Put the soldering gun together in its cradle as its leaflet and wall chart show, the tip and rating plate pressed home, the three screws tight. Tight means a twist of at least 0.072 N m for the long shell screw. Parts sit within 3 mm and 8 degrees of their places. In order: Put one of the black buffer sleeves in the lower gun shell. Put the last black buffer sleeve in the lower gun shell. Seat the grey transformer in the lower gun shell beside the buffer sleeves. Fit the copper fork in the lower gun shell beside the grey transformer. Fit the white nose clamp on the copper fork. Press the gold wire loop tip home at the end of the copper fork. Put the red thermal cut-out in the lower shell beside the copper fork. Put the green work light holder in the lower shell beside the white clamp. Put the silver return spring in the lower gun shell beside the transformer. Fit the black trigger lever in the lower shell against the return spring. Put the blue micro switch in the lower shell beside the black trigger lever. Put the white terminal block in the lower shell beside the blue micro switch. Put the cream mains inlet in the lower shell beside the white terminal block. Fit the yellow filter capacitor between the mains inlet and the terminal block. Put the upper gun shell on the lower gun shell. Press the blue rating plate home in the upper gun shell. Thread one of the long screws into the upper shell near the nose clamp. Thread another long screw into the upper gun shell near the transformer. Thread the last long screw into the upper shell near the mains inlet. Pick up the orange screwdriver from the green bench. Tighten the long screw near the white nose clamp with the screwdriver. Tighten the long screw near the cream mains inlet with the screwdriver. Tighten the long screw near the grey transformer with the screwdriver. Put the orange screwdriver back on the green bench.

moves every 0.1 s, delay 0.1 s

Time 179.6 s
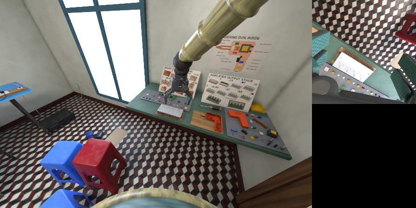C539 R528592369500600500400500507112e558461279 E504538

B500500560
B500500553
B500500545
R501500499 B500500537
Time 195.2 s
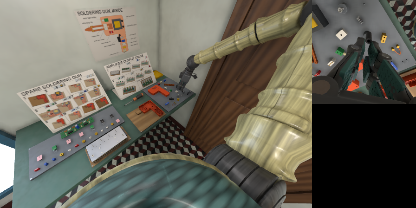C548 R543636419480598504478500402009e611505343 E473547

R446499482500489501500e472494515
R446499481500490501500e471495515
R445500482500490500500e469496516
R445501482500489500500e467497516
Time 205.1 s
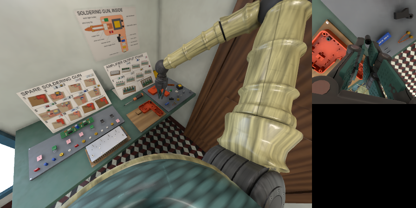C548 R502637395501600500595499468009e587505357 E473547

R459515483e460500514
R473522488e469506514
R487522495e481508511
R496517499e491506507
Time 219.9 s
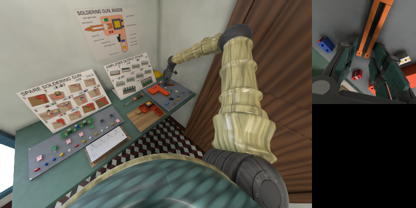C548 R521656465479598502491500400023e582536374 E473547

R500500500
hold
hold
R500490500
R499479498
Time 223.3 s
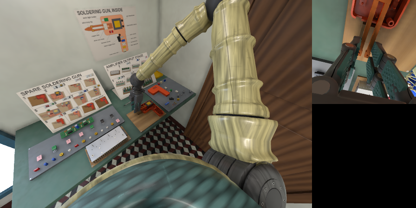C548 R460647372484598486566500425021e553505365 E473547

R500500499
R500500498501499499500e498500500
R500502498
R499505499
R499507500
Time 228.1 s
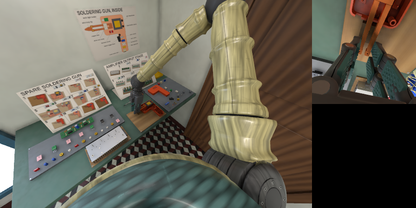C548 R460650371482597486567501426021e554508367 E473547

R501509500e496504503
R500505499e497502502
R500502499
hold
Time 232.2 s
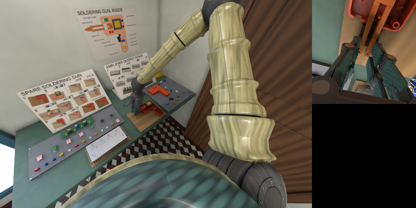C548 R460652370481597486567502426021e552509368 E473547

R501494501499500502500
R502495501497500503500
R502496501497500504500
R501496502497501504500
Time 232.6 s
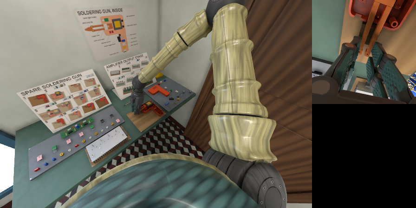C548 R460650371478596483567502426021e559512369 E473547

R501496501497501504500
R502497501497500503500
R502498501497500502500
hold
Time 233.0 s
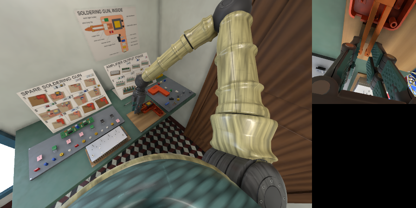C548 R461649372473594479566502425021e567516370 E473547

R499499499
R499499499501500500500
hold
hold
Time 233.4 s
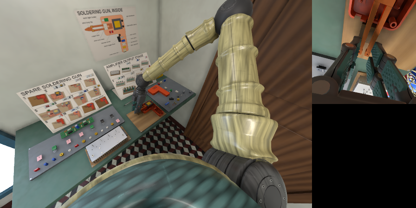C548 R461649372472594479566502425021e567516370 E473547

hold
R499500499
hold
R500502499
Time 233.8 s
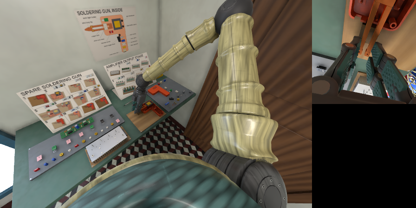C548 R461649372472594479566502425021e567516370 E473547

R500503500
R500504500
R500504500
R500505499
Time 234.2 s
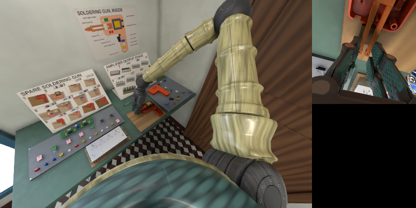C548 R461651372472594479566502425021e566517371 E473547

R499505499
hold
hold
hold
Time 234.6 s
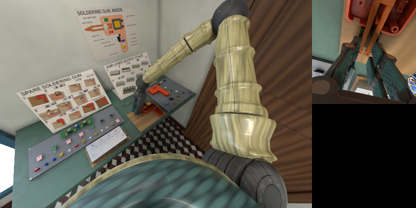C548 R461652372472594479566502425021e565518371 E473547

R500500499499500501515
R500500499499500500505
R500500500500500500500
hold
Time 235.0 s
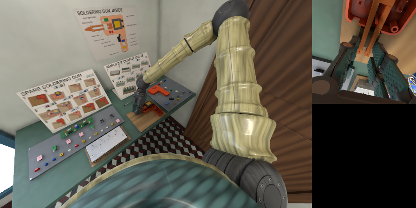C548 R461652371472593478566502425027e565518371 E473547

hold
hold
hold
R499491499
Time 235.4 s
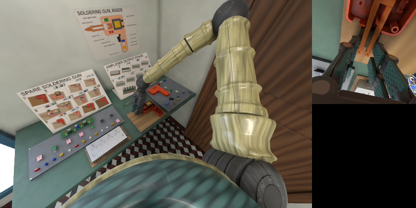C548 R461652372472593478566502425027e566518371 E473547

R501481500500500500509
R510474507e522493491
R521473516501500499500e532495489
R533482525501500498500e537500490
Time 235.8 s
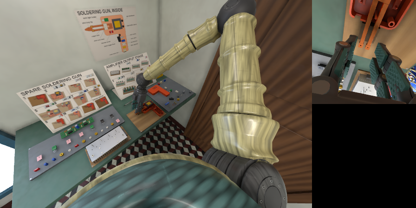C548 R464644374472594479566503425036e575515368 E473547

R541493531501500498500
R545499534501500497500
R546500535501500497500
R545501534501500497500e533511492
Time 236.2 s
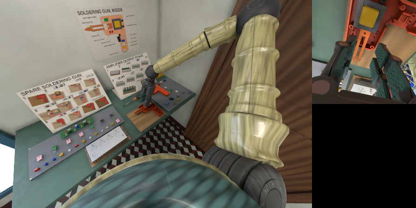C548 R482640387475595480566502425036e591518363 E473547

R546501535502500497500
R546500535502500497500
R545500534
R545500534502500497500e523511492
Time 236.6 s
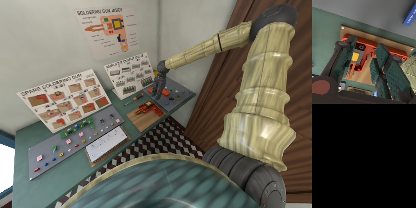C548 R502640403477596482566501425036e604523360 E473547

R546501535502500497500e521511493
R546501535502500497500e518511494
R546501535501500497500e515510495
R546502534501500497500e512510496
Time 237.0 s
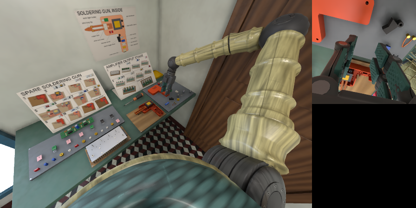C548 R522641418480597484566501425036e613528357 E473547

R543504533502500497500e509509498
R535512527502500497500e505510501
R525519519e500511505
R512520510e498509505
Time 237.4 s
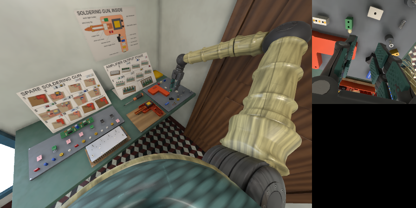C548 R539644430483597485566500425036e616533357 E473547

R503515503501500499500
R500508499
hold
hold
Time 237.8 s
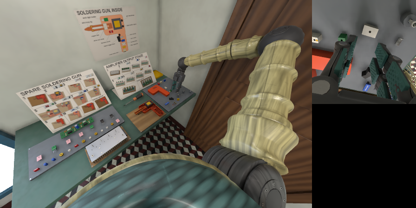C548 R541650432484598486566500425036e616535358 E473547

hold
hold
R503503503
R506507505
R505509505
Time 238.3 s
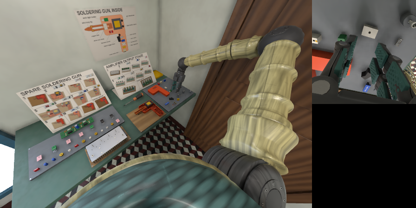C548 R542651433484598486566500425036e615536359 E473547

R503509503
R501508501
R500507499
R499504499
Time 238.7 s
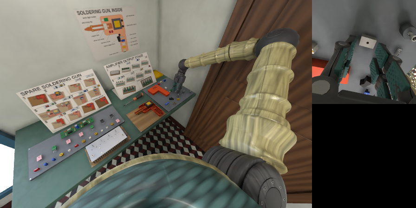C548 R544655434484598486566500425036e614537360 E473547

hold
hold
R500499499500500500485
hold
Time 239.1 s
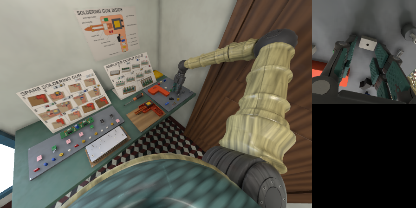C548 R544656434484598486566500425036e614537360 E473547

hold
R499499500
hold
R499499500500500500494
hold
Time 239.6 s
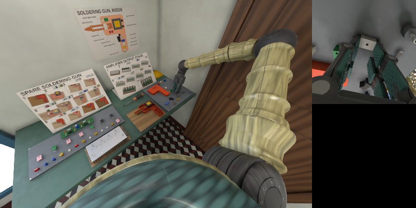C548 R544656434484598485566500425025e614537360 E473547

hold
R500490500
R499479499
R495467495
R489461491e505484490
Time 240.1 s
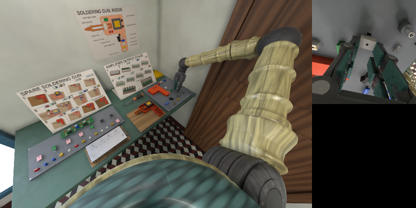C548 R543648433484598486566500425025e616534357 E473547

R475468482500500499500e500483493
R463481473e492483498
R456492468e486484502
R454497467
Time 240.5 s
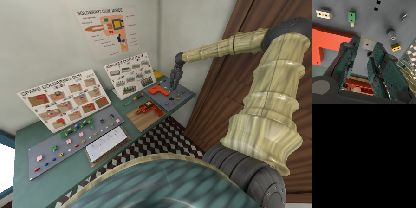C548 R529638423485598486566500425025e613526356 E473547

R455500466
R456500466
R455500466500500501500e477488507
R454500467e474489508
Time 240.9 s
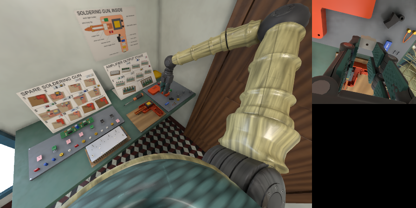C548 R509638408485598486566500425025e603519359 E473547

R455500467e471487508
R455500467e468486508
R455500466e465486507
R455501466e463487507
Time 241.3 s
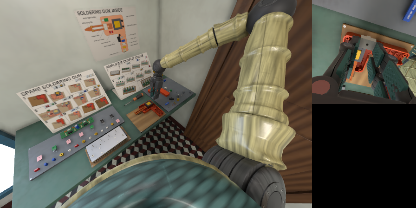C548 R490638394485598486566500425025e588513362 E473547

R455501467e461489507
R457503469e460490506
R465509474e464495507
R474514481e470500507
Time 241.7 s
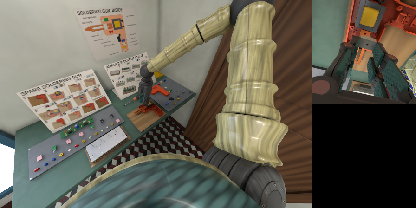C548 R472640381485598486566500425025e571508365 E473547

R486515491e481505507
R495514497e492508506
R500508500
hold
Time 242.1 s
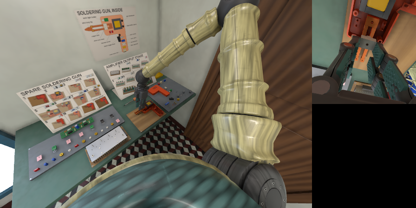C548 R468646378484598486566500425025e565510367 E473547

hold
hold
hold
hold
hold
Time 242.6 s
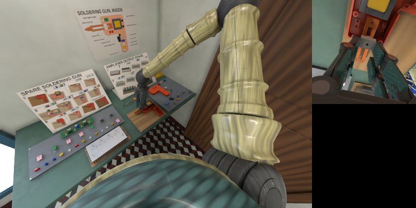C548 R468646378484598486566500425025e565510367 E473547

hold
R500500500501500499500
R500502500
R499504500
R500506500
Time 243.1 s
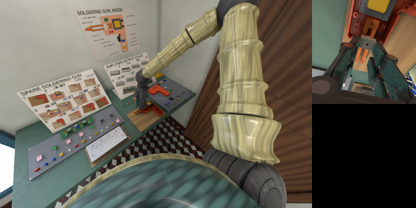C548 R468647378485598487566500425025e564510367 E473547

R500507500
R500508499
R500508499
hold
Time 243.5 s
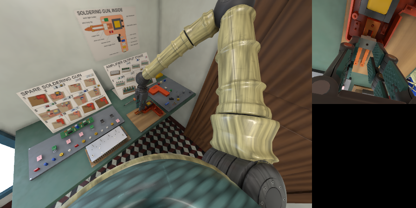C548 R468650378485598487566500425025e562511368 E473547

hold
hold
hold
hold
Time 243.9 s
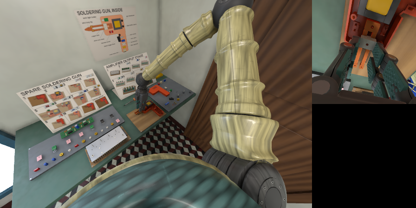C548 R468650378485598487566500425025e562511368 E473547

R500500500500500500515
R500500500500500500506
hold
hold
hold
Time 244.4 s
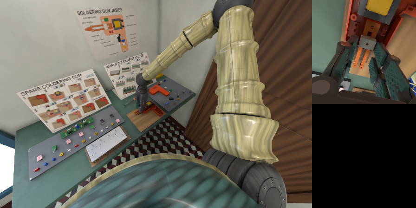C548 R469650378485598487566500425031e562511368 E473547

hold
R499491500
R502482501500500500497
R517478503501500499500
R533481507502500498500
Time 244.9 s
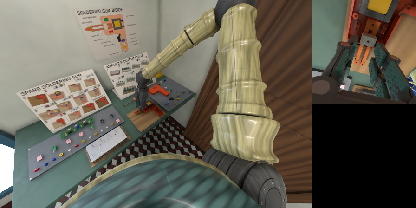C548 R470646379485598487566500425028e567508365 E473547

R545489511502500497500e538493486
R553497513503500496500e540497486
R556500514503500496500
R556500513503500495500
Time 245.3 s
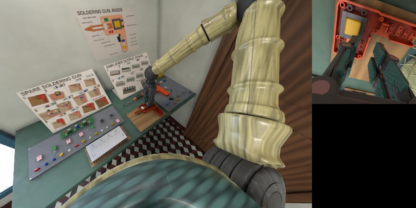C548 R490641384489599491566501425028e585506358 E473547

R556501513503500495500
R555501513503500495500e536500483
R556502514503500495500e535502483
R554505513503500496500e530502484
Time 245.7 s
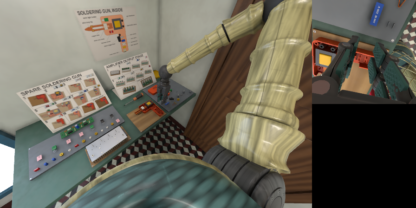C548 R515642390495600496566500425028e601506351 E473547

R543512510503500496500e518504491
R530518507502500496500e508505499
R516520504
R505516501
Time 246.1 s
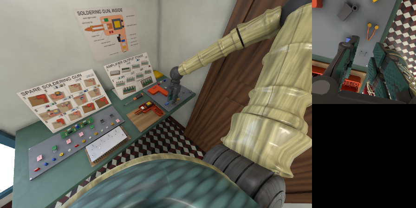C548 R532648394499600499566500425028e607509349 E473547

R500509500
hold
R500499499501500500500
hold
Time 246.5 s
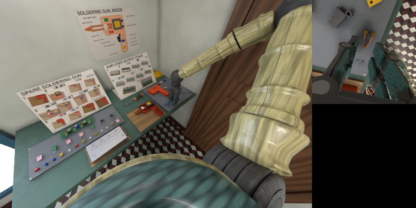C548 R532652394499600499566500425028e606509351 E473547

hold
hold
R503503503
R507506505
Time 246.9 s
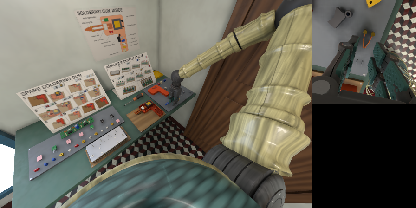C548 R532652394499600499566500425028e606510351 E473547

R506508505500499500500
R503509503
R501509501
R500507500
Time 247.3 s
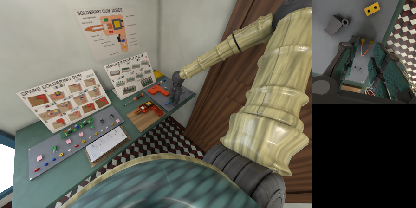C548 R535656396499600499566500425028e606512352 E473547

R499504500
hold
hold
R500499499500500499485
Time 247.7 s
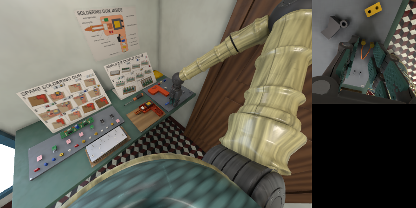C548 R535657396499600499566500425028e605512353 E473547

Re502502500
R500500499500500500500
R500500500
hold
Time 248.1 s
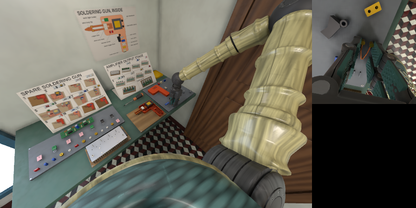C548 R535657396500600499567500425021e606513353 E473547

hold
R499500499500500500490
hold
hold
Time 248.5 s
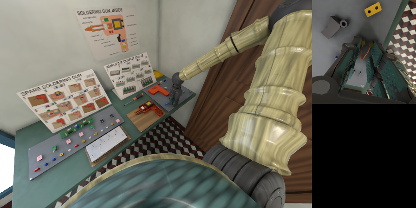C548 R534657396500600499566500425021e606513353 E473547

hold
hold
R500490500
R499478499
R494465497
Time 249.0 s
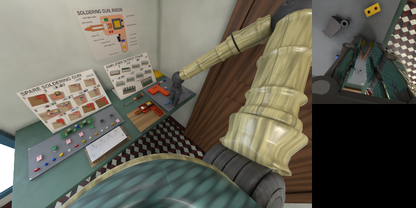C548 R534653396500600499566500425021e607511350 E473547

R485459494e502482485
R468468489e488483495
R454483484499500501500
R447493481
